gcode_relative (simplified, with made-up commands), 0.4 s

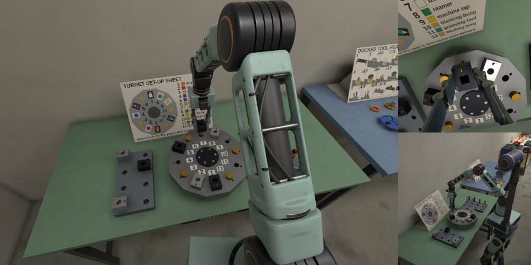R 566 148 126, 0 0 -100, 24 -97 0, 39. Base. Camera -2 138 724, 65 2 -76, 3 -100 0

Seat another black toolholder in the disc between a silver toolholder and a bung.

G91 G1 X-0.3 Y-0.6 Z-8.7 A0.5 B-0.5 C-0.5 S27.8
